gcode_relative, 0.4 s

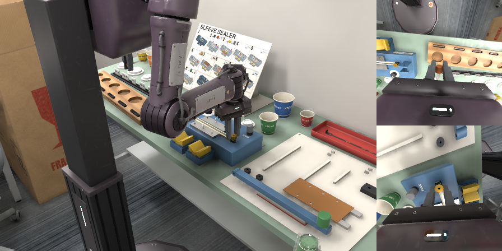R 327 -156 85, 0 -1 -100, -96 28 0, 21. L 249 295 225, 0 0 -100, 5 100 0, 17. Base. Camera -479 -870 779, 56 65 -52, 73 -68 -6

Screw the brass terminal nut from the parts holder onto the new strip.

T1 G91 G1 X1.7 Y-1.1 Z-0.1 A0.0 B-0.6 C-25.7 S0.0
T2 G91 G1 X0.0 Y0.0 Z0.0 A0.0 B0.0 C0.0 S0.0
